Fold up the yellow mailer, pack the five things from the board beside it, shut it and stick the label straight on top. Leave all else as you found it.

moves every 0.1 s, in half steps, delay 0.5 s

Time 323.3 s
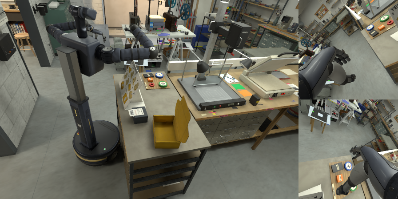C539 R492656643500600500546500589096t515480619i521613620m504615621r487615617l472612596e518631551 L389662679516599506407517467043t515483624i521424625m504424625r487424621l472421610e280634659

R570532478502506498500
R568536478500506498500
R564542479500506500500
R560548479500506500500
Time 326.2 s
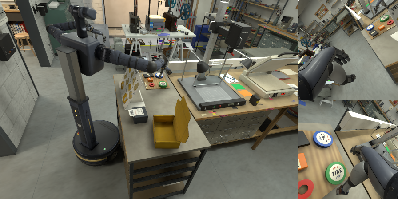C539 R556719620500600500566500575096t515480619i521613619m504615621r487615617l472612596e516646529 L389662679516599506407517467043t515483624i521424625m504424625r487424621l472421610e280634659

R500542498i500499501m500499501
R500542498t500502501i500501500m499500500l500499501
R500540498i500499501m500499501
R498536500e500510514
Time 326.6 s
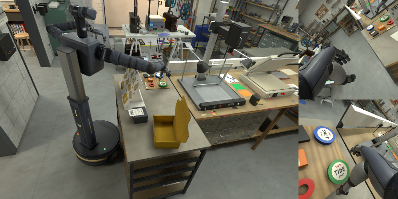C539 R556726620500600500566500575096t515480619i521613619m504614621r487614618l472611597e516649531 L389662679516599506407517467043t515483624i521424625m504424625r487424621l472421610e280634659

R500528500
R500520500i500499500
R500512498
hold
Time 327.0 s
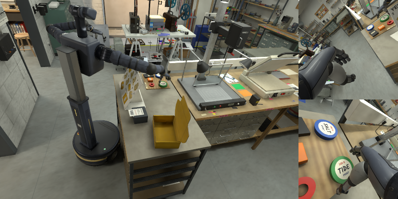C539 R556735619500600500566500576096t515481620i521614620m504613621r487613618l472611598e516653533 L389662679516599506407517467043t515483624i521424625m504424625r487424621l472421610e280634659

hold
hold
Rt500508504i500493504m500491503r500492504l500493505
Rt500512504i500490505m500487503r500488504l500491506
